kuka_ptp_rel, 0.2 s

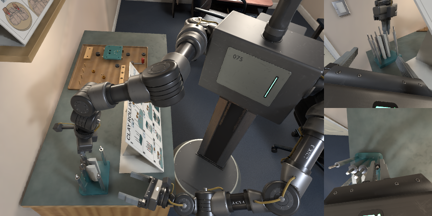R joints 102 -17 118 90 53 3 55, 607 -402 141, 20 -16 -97, -62 -78 0, 13. L joints 57 4 -99 62 19 17 -144, 600 -182 121, 29 -96 0, -83 -25 -50, 110. Torso joints 780. Base. Camera 808 41 920, -56 -31 -77, -56 83 7

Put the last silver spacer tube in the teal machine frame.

R: PTP_REL {A1 -0.39, A2 -0.11, A3 0.15, A4 -0.04, A5 -0.28, A6 -0.32, A7 0.19}
R: GRIP(0.0)
L: PTP_REL {A1 0.00, A2 0.06, A3 0.00, A4 0.08, A5 0.02, A6 -0.01, A7 -0.01}
